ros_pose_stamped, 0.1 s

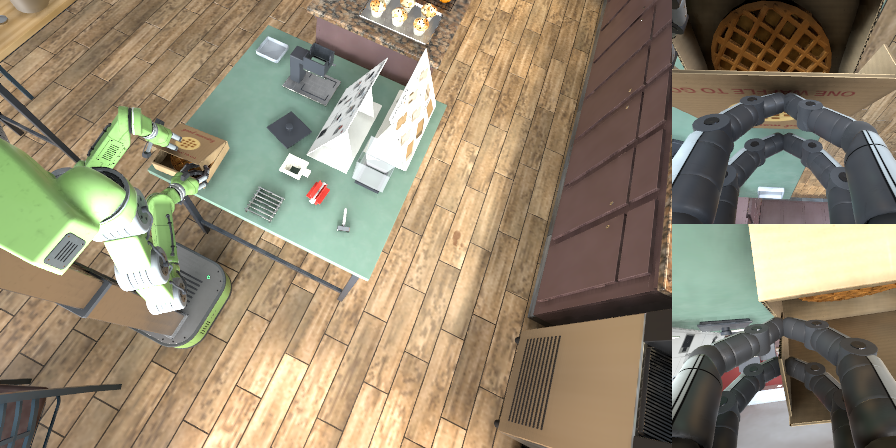R 431 -69 846, 88 8 -47, -3 99 11, 0, tips 18 -5 145, 18 5 145, -18 6 145, -18 -6 146. L 455 53 912, 38 2 -93, -8 100 -1, 0, tips 18 5 146, 18 -5 146, -18 -5 146, -18 5 146. Base. Camera -22 -723 2064, 38 7 -92, 43 -89 11
right_pose: {position: {x: 0.4309, y: -0.0691, z: 0.8461}, orientation: {x: 0.018, y: 0.856, z: 0.056, w: 0.513}}
right_gripper: {position: 0.0000}
right_thumb: {thumb_x: 0.0184, thumb_y: -0.0048, thumb_z: 0.1452}
right_index: {index_x: 0.0184, index_y: 0.0047, index_z: 0.1451}
right_middle: {middle_x: -0.0184, middle_y: 0.0059, middle_z: 0.1454}
right_ring: {ring_x: -0.0184, ring_y: -0.0065, ring_z: 0.1461}
left_pose: {position: {x: 0.4546, y: 0.0531, z: 0.9120}, orientation: {x: -0.038, y: 0.981, z: 0.004, w: 0.193}}
left_gripper: {position: 0.0000}
left_thumb: {thumb_x: 0.0184, thumb_y: 0.0046, thumb_z: 0.1458}
left_index: {index_x: 0.0184, index_y: -0.0047, index_z: 0.1461}
left_middle: {middle_x: -0.0184, middle_y: -0.0047, middle_z: 0.1456}
left_ring: {ring_x: -0.0184, ring_y: 0.0047, ring_z: 0.1457}
base: {forward: 0.0000, left: 0.0000, turn_left: 0.000}

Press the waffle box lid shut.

right_pose: {position: {x: 0.4312, y: -0.0691, z: 0.8457}, orientation: {x: 0.018, y: 0.857, z: 0.056, w: 0.512}}
right_thumb: {thumb_x: 0.0184, thumb_y: 0.0180, thumb_z: 0.1311}
right_index: {index_x: 0.0184, index_y: -0.0283, index_z: 0.1219}
right_middle: {middle_x: -0.0184, middle_y: -0.0269, middle_z: 0.1221}
right_ring: {ring_x: -0.0184, ring_y: 0.0289, ring_z: 0.1218}
left_pose: {position: {x: 0.4541, y: 0.0529, z: 0.9115}, orientation: {x: -0.038, y: 0.981, z: 0.004, w: 0.193}}
left_thumb: {thumb_x: 0.0184, thumb_y: -0.0203, thumb_z: 0.1303}
left_index: {index_x: 0.0184, index_y: 0.0316, index_z: 0.1204}
left_middle: {middle_x: -0.0184, middle_y: 0.0303, middle_z: 0.1210}
left_ring: {ring_x: -0.0184, ring_y: -0.0303, ring_z: 0.1210}
base: {forward: 0.0000, left: 0.0001, turn_left: 0.000}
